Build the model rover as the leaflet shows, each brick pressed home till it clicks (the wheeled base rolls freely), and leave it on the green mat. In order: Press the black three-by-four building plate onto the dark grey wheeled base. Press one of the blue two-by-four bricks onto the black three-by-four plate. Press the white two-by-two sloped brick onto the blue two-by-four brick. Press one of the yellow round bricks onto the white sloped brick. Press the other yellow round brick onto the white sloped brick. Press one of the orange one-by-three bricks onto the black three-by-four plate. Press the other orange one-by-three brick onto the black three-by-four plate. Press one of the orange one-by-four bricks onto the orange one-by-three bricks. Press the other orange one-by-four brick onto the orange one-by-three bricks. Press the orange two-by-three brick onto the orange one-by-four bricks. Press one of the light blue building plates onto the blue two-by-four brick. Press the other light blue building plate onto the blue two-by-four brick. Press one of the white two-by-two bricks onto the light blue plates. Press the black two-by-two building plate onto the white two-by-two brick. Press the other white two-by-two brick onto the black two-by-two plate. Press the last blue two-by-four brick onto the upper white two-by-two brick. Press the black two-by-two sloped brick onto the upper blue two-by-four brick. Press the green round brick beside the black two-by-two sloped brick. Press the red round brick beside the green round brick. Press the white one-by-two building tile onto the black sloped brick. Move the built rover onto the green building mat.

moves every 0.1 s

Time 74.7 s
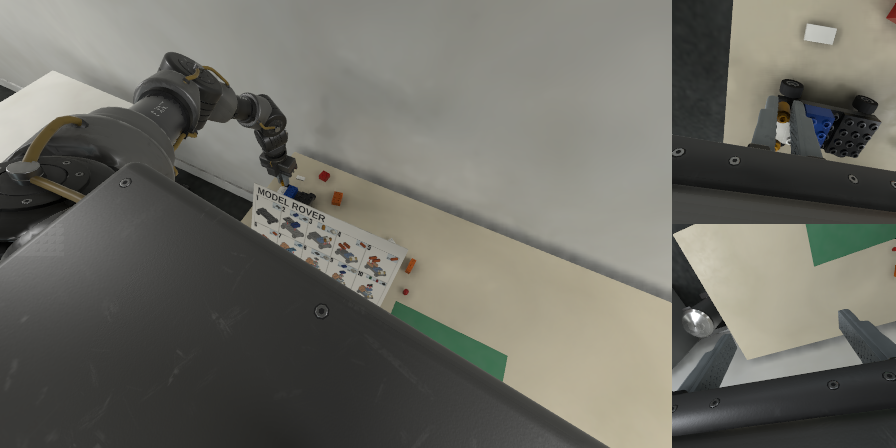C562 R641572236500600500415500553110e620480179 L453695396500600499590500457014e431579360 E532562

L501502498
hold
L500500500
hold
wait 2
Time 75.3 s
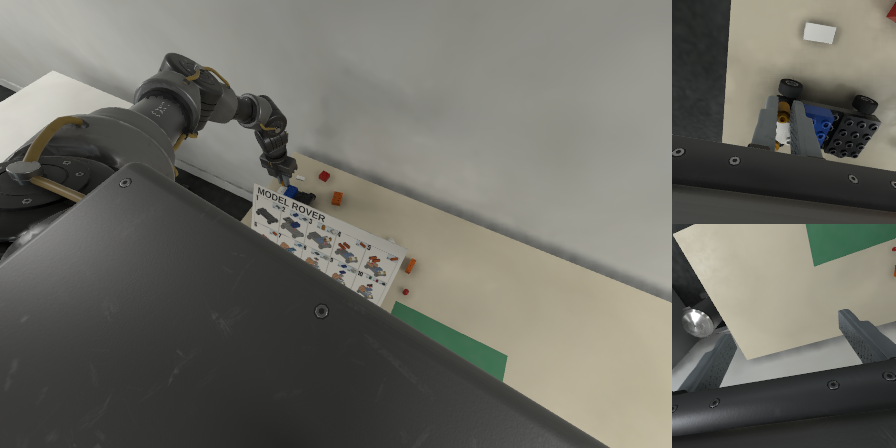C562 R641572236500600500415500553110e620480179 L453695396500600499590500457014e431579360 E532562

L499501499
L499503499
L498503499
L499502499
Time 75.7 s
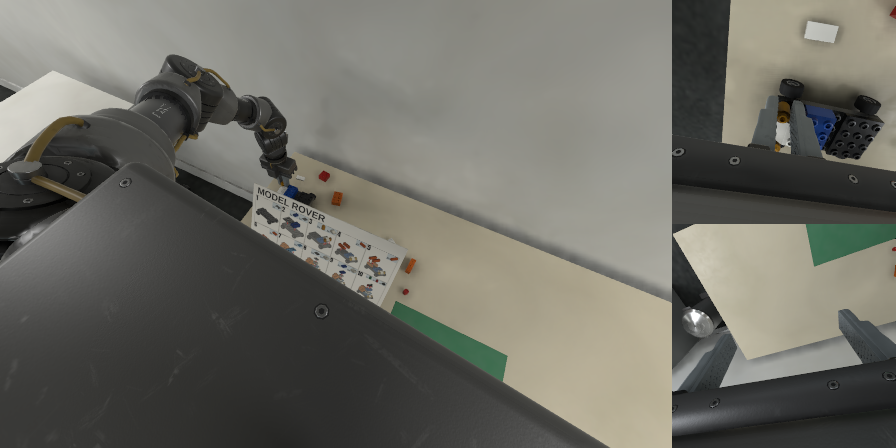C562 R641572236500600500415500553110e620480179 L453696396500600500590500457014e431580360 E532562

hold
hold
hold
hold
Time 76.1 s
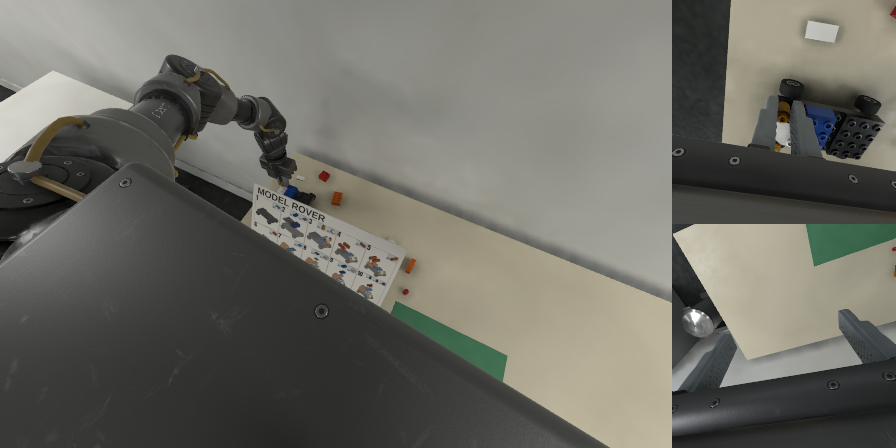C562 R641572236500600500415500553110e620480179 L453696396500600500590500457014e431580360 E532562

hold
L500502500
L500503500
L500504500
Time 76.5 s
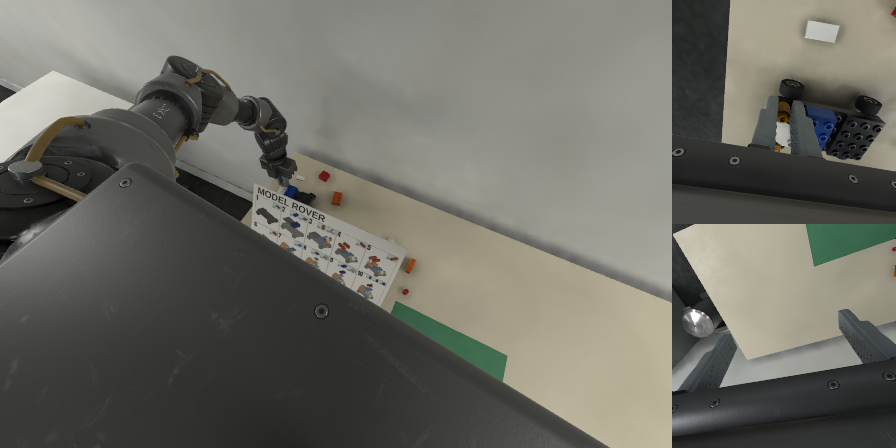C562 R641572236500600500415500553110e620480179 L453696396500600500590500457014e431580360 E532562

L500504500
hold
hold
L499503500
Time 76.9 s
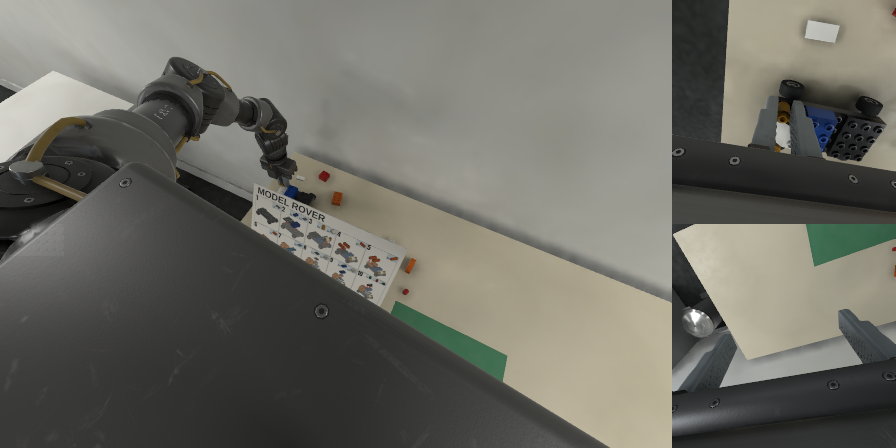C562 R641572236500600500415500553110e620480179 L453697396500600500590500457014e432581360 E532562

hold
L499502500
L500501500
hold
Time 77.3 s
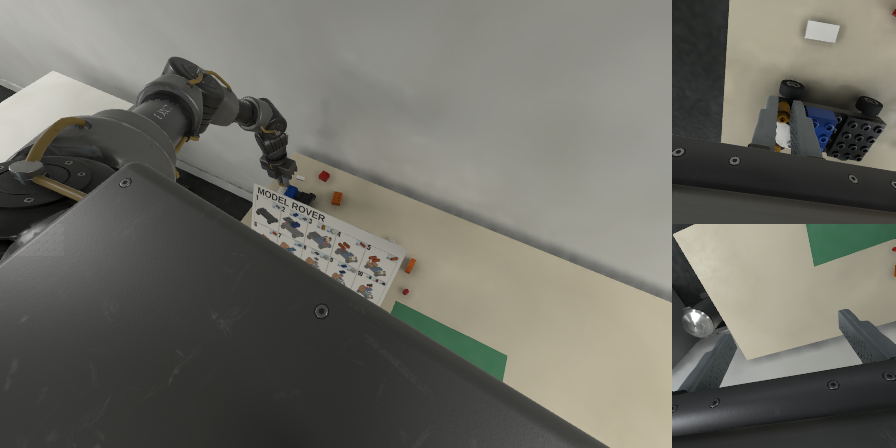C562 R641572236500600500415500553110e620480179 L453697396500600500590500457014e432581360 E532562

L500501500500500500514
L499501500500500500507
hold
hold
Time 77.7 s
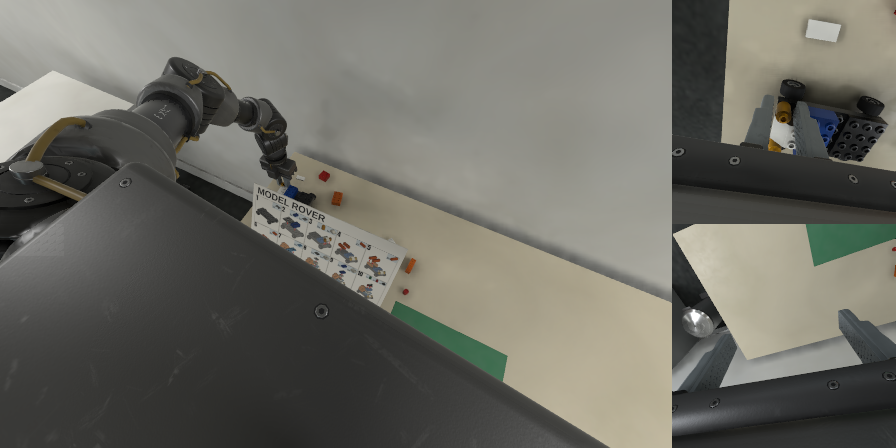C562 R641572236500600500415500553110e620480179 L453697396500600499590500457021e432581360 E532562

hold
hold
L500498500
L500486500
L497475498501499500500
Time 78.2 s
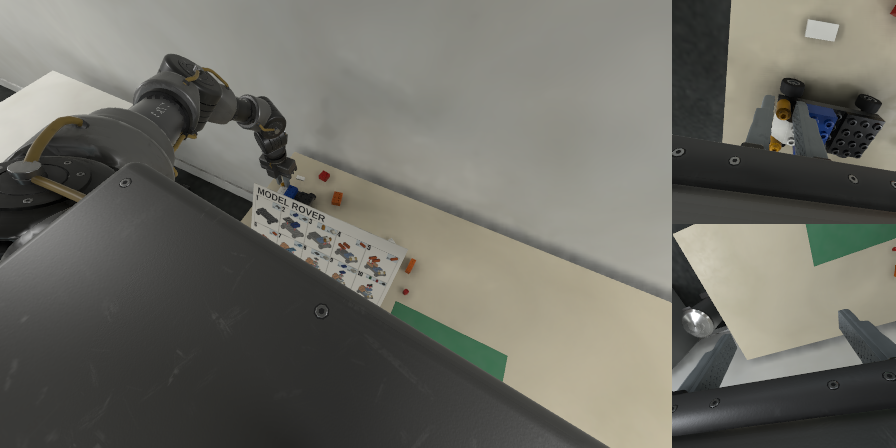C562 R641572235500600500415500553110e620480179 L453694396500600500590500457021e431580360 E532562

L482472487501495500500
L464479474500491500508
L451489463499488500500
L448496458499486499500
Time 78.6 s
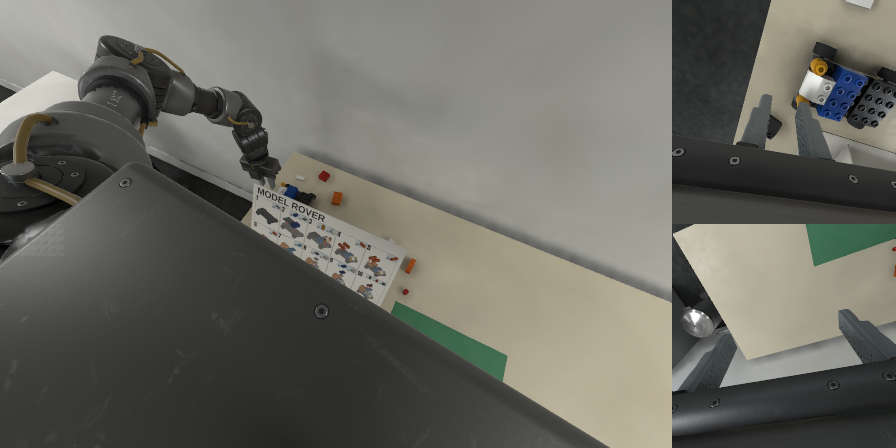C562 R641572236500600500415500553110e620480179 L439687385500600500595500469029e413571358 E532562

L450502453500486499500
L454505450500486500500
L460506446500486500500e459492476
L463506442499486500500
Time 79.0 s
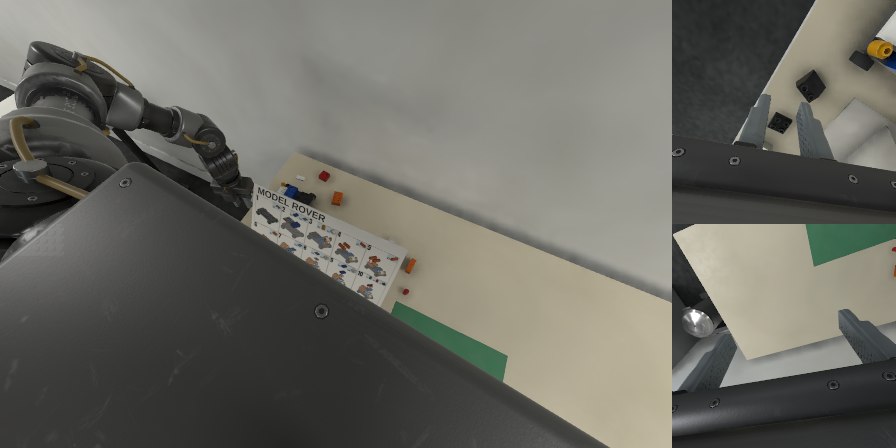C562 R641572235500600500415500553110e620480179 L422688366500600501599500487029e393568348 E532562

L471506439500486500500
L477505436500486500500
L489504434500486499500
L499503433499486499500
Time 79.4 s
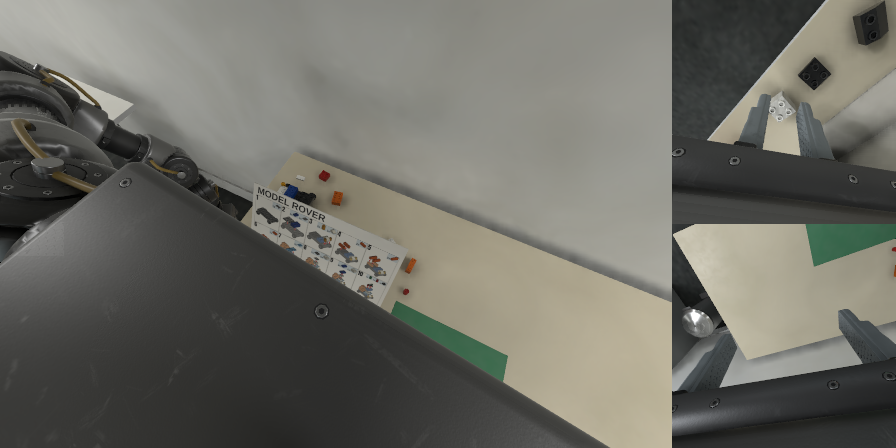C562 R641572236500600500415500553110e620480179 L415690341500600501600500506029e382566339 E532562

L511504434499487500500
L519505436500487500500
L527506437500486500500e513525503
L532507440500486500500e520532506
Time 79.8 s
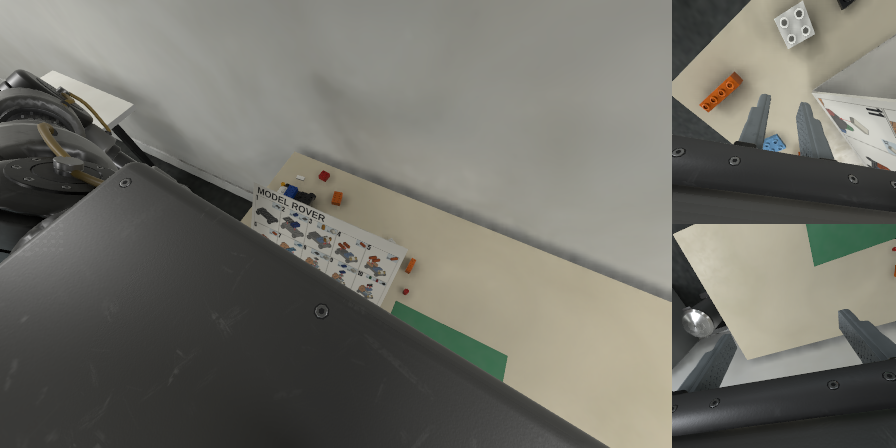C562 R641572236500600500415500553110e620480179 L422692317500600500597500525029e382572337 E532562

L538507443500486500500e527539507
L540508447500487500500e531544505
L541507453500487500500
L538507460500489500500
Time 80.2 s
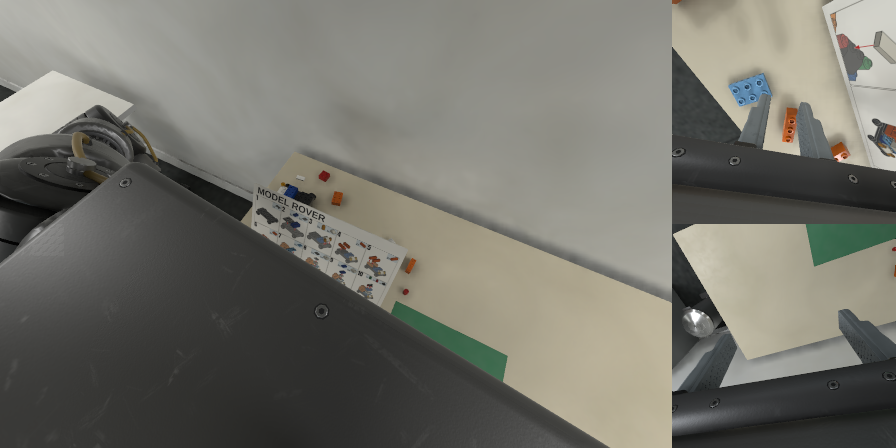C562 R641572236500600500415500553110e620480179 L437695297500600501591500541029e394589339 E532562

L531509470500491500500
L522510479499494499500
L512508490
L504503496500499500500
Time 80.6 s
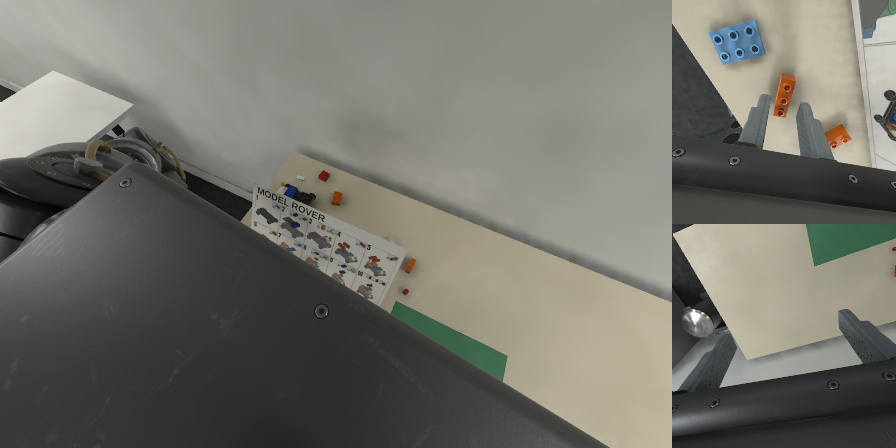C562 R641572236500600500415500553110e620480179 L445698290500600500588500548029e403600338 E532562

hold
hold
hold
L500508501
L499514501
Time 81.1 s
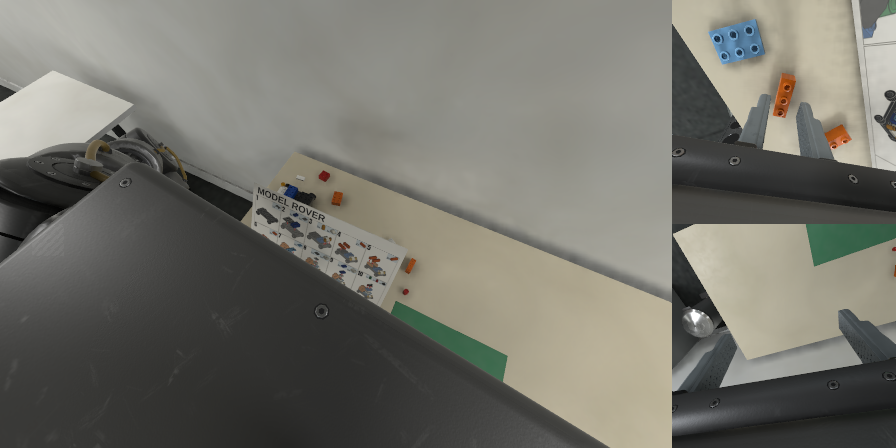C562 R641572236500600500415500553110e620480179 L445699290500600500588500548029e404600338 E532562

L499516500
L499512500
L500508500
L500505500
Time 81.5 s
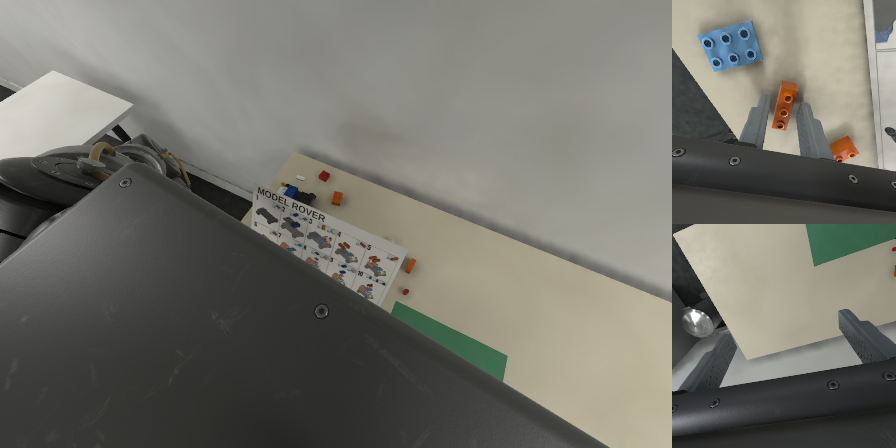C562 R641572236500600500415500553110e620480179 L445704290500600500588500548029e405602337 E532562

L500502500
hold
hold
L500500500500500500471
hold
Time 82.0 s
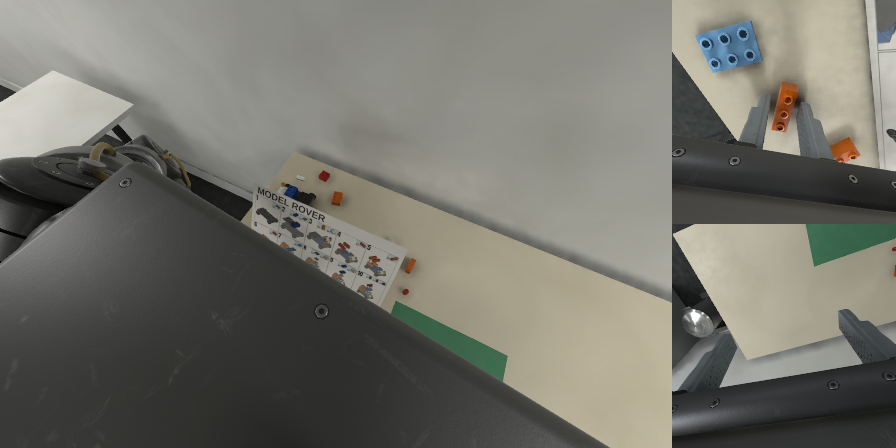C562 R641572236500600500415500553110e620480179 L445705290500600500588500548029e405603337 E532562

hold
hold
hold
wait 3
L500494500
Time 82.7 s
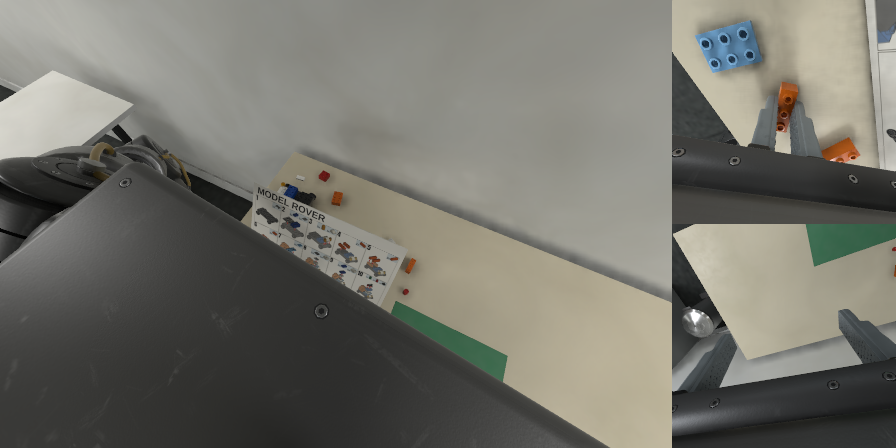C562 R641572236500600500415500553110e620480179 L445705290500600500588500548014e405603337 E532562

L497488501e496492505
L484481506500499500500e482479505
L468478513500497500500
L452481518499494500500
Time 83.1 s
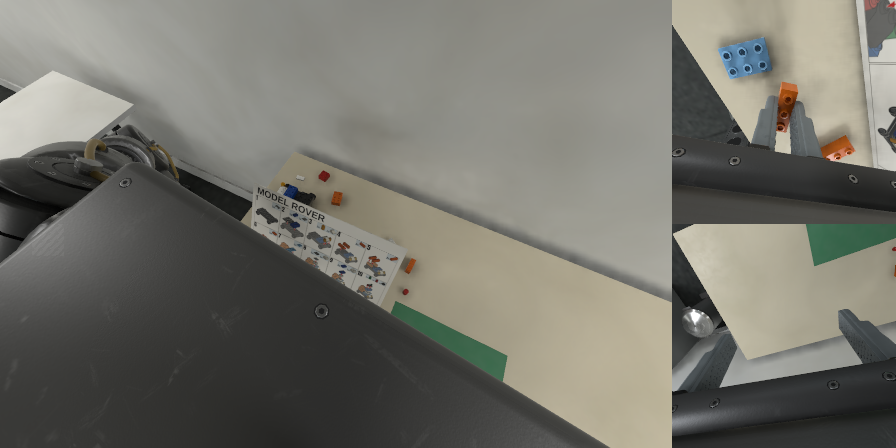C562 R641572236500600500415500553110e619480179 L439698292500600500587500549014e398596338 E532562

L443487523500493499500e443453483
L438491525500493499500
L437491528500493500500
L442492532500493500500
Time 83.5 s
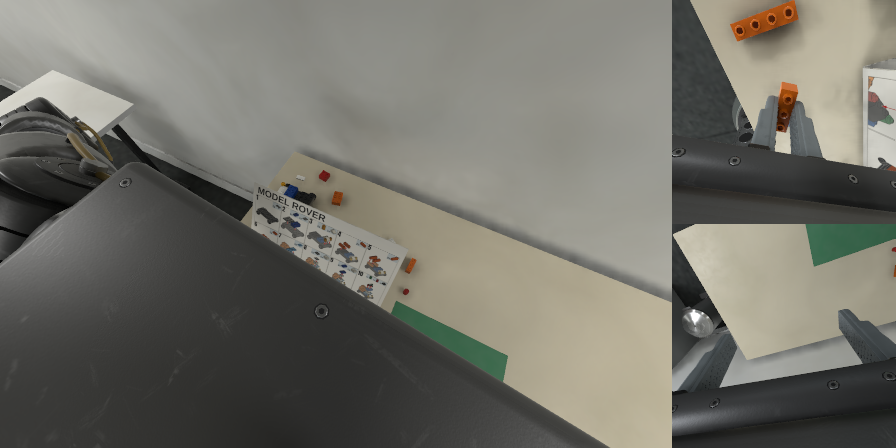C562 R641572236500600500415500553110e620480179 L416694302500600500582500557014e379577332 E532562

L448493539500493500500
L459494549500492500500
L471494558500492500500
L487495564500492500500
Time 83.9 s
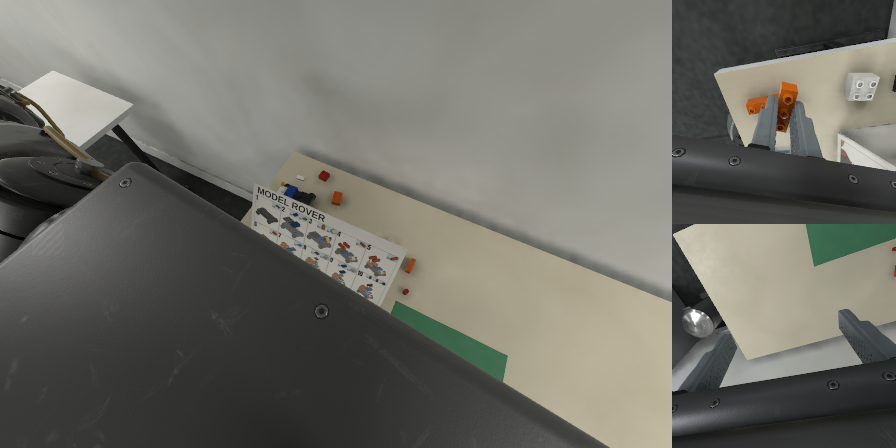C562 R641572236500600500415500553110e620480179 L399691320501600500576500565014e372564329 E532562

L500494565500493501500
L514494565500493501500
L523495563500493501500
L529495562500493500500e523510523
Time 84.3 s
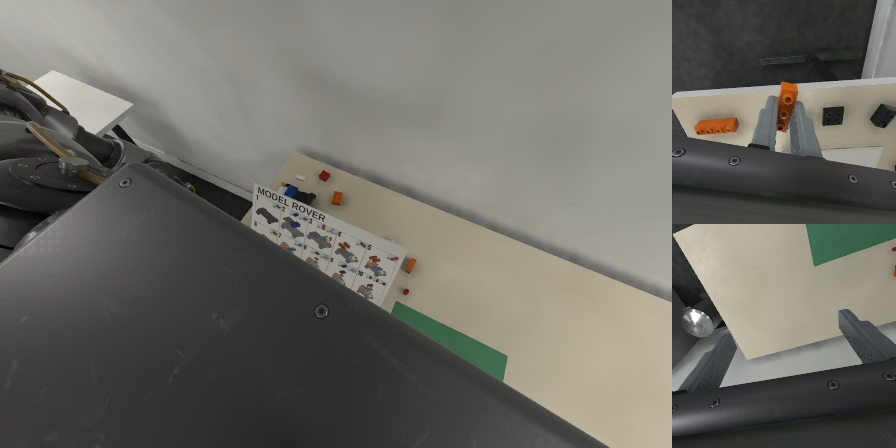C562 R641572236500600500415500553110e620480179 L403689345500600500569500572014e376564333 E532562

L532495560500493500500
L536494559501492500500
L540494556500492501500
L546494551500492501500
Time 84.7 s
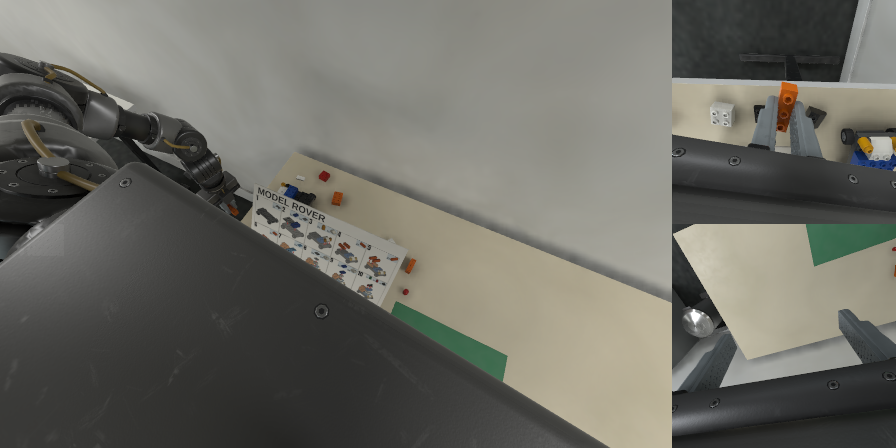C562 R641572236500600500415500553110e620480179 L416687367500600500561500579014e387569342 E532562

L552494544500493500500
L558494532501493500500e543511526
L562494520501493500500
L565496504500493500500
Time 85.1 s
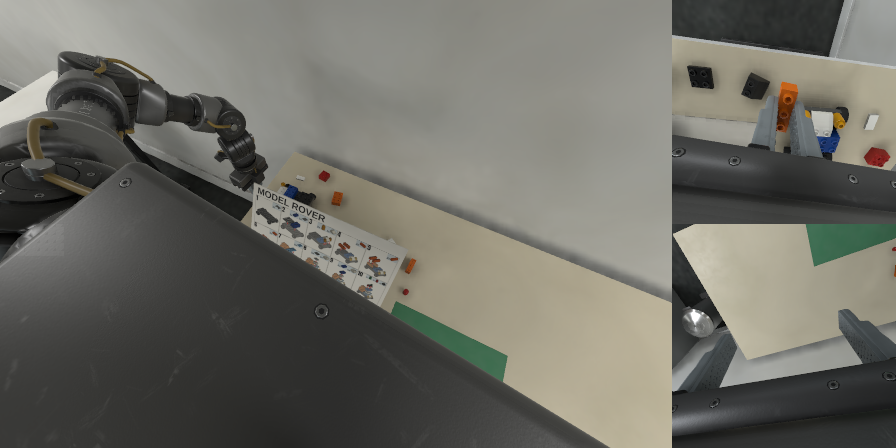C562 R641572235500600500415500553110e620480179 L438685380500600500553500585014e403573352 E532562

L564500491500493500500
L563503483500493500500
L555506483500494500500
L543512486500495500500
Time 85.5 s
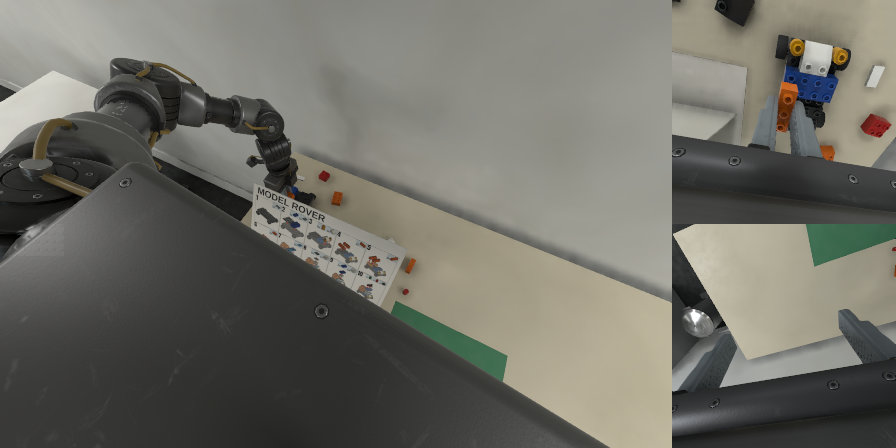C562 R641572236500600500415500553110e620480179 L462686376500600500545500589014e417579357 E532562

L529518490500497500500
L515518494500498500500e518511501
L505513498
L500506500
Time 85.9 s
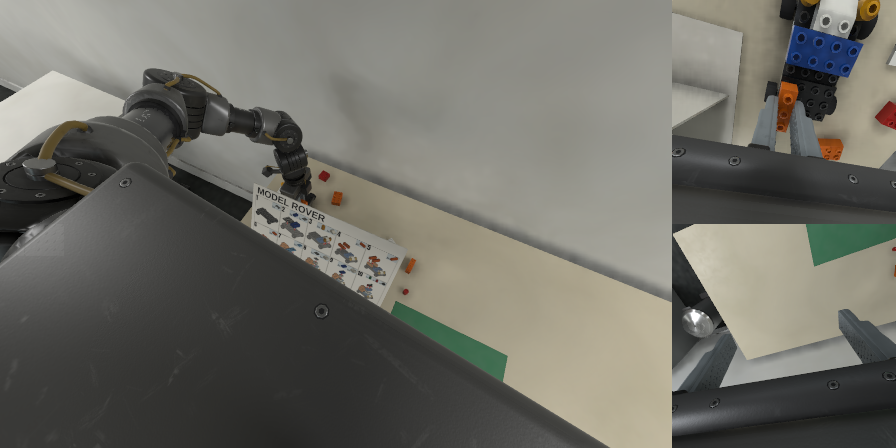C562 R641572235500600500415500553110e620480179 L469692373500600500542500591014e424583357 E532562

L499502500
hold
hold
L500501500
L500503500
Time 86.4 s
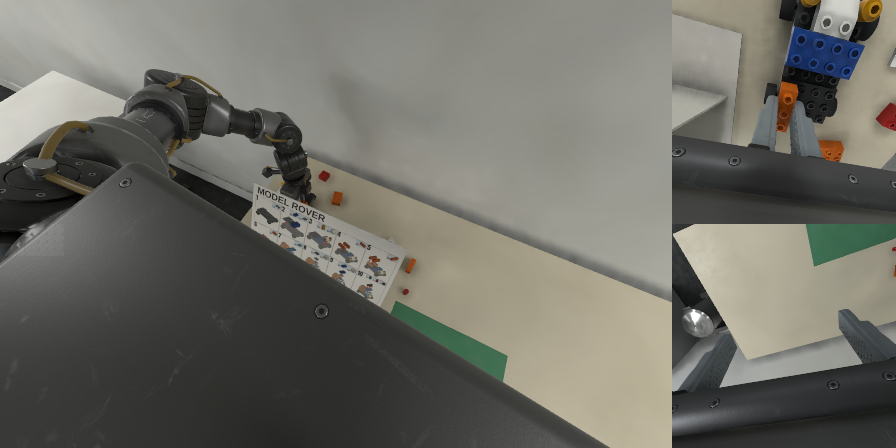C562 R641572236500600500415500553110e620480179 L469692374500600500542500591014e425584357 E532562

hold
L500502499
hold
hold
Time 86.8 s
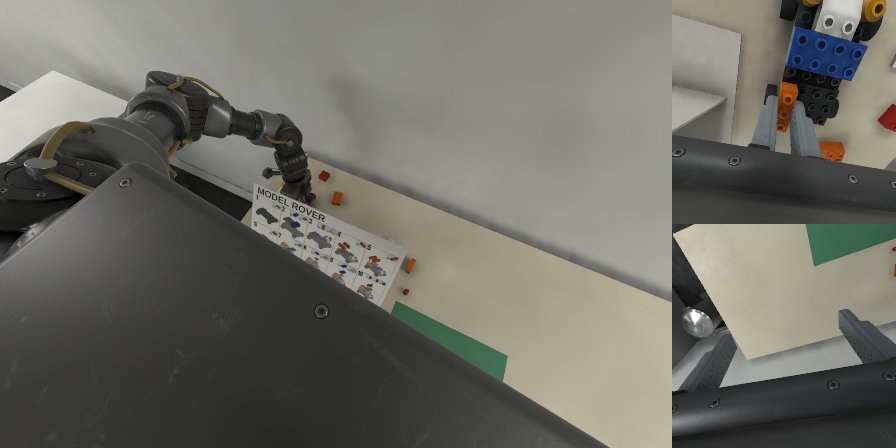C562 R641572236500600500415500553110e620480179 L469693373500600500542500591014e425584357 E532562

hold
L499501500
L499503500
L499503501
L500502501
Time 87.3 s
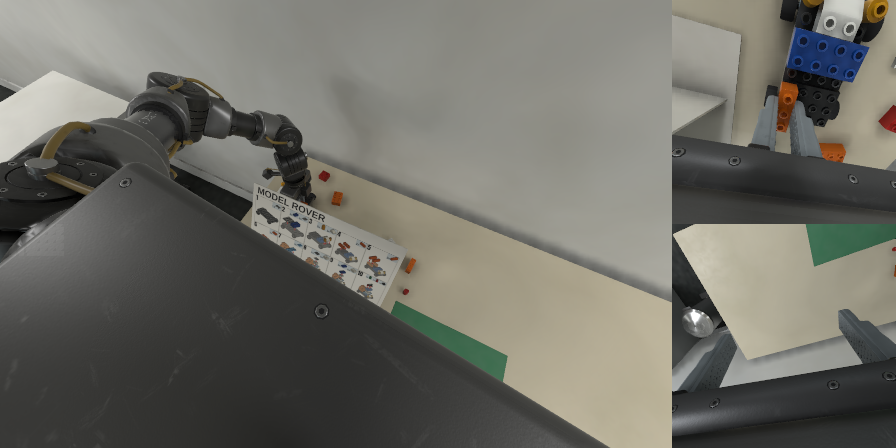C562 R641572236500600500415500553110e620480179 L469694374500600500542500591014e425585357 E532562

L501503502
L501503502
L500505502
L499505500
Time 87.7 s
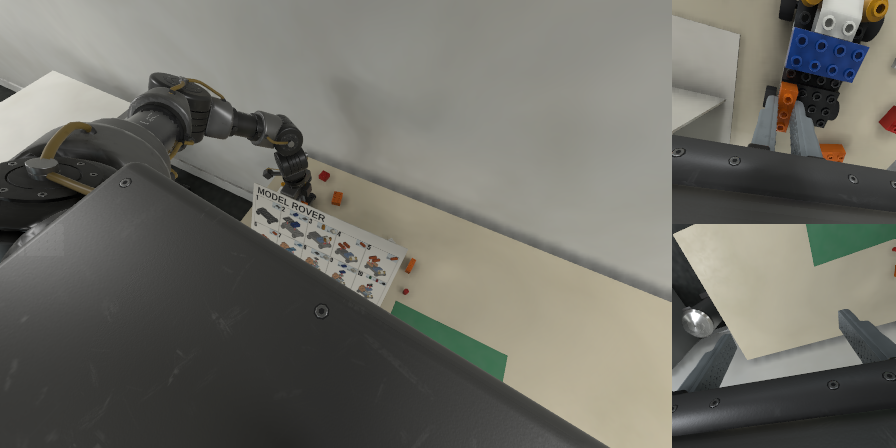C562 R641572236500600500415500553110e620480179 L469694374500600500542500591014e426585357 E532562

L499506500
L500506499
hold
hold
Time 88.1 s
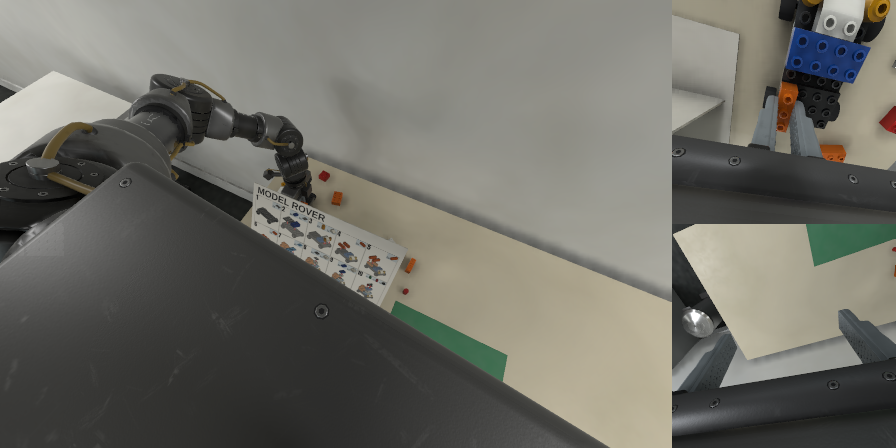C562 R641572236500600500415500553110e620480180 L469695374500600501542499591014e426585357 E532562

hold
hold
hold
hold
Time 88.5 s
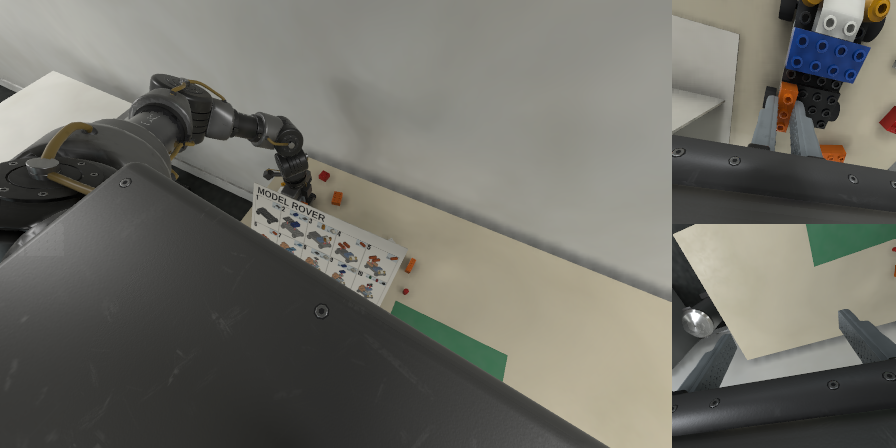C562 R641572236500600500415500553110e620480180 L469695374500600501542500591014e426585357 E532562

hold
L500503500
L501501500
hold
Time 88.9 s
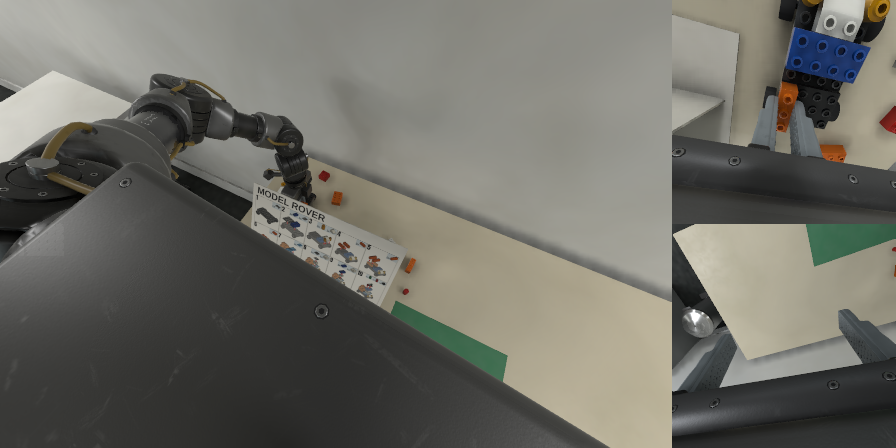C562 R641572236500600500415500553110e620480179 L469695374500600500542500591014e426585357 E532562

L500501500500499500514
L500501500500499500507
hold
hold
L500498500
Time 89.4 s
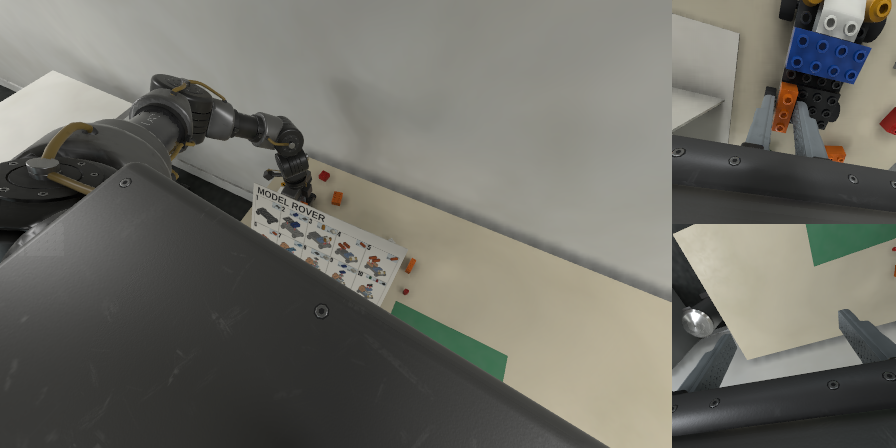C562 R641572236500600500415500553110e620480179 L469695374500600500541500591021e426585357 E532562

L500486500
L503474498500502500500
L520470489500511499500
L539474477500522500508
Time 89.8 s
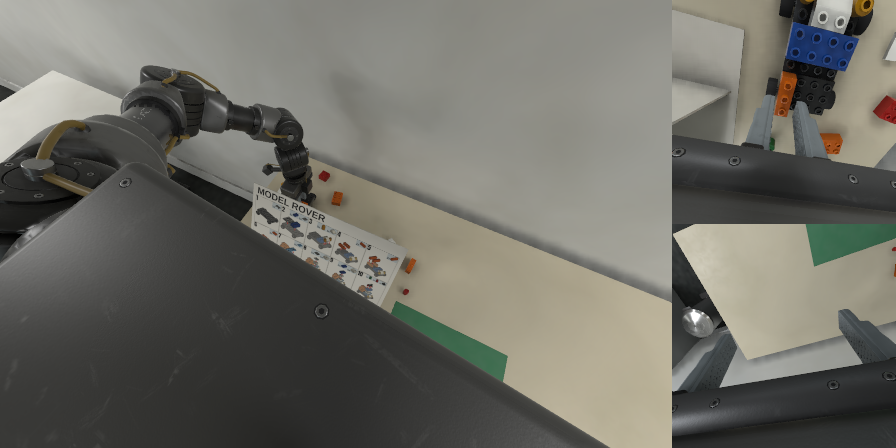C562 R641572236500600500415500553110e620480179 L472688372500600500545500589021e424581358 E532562

L554478469500529500500
L558482466500531501500e546496509
L560487465500533500500e553497507
L560492465500533500500
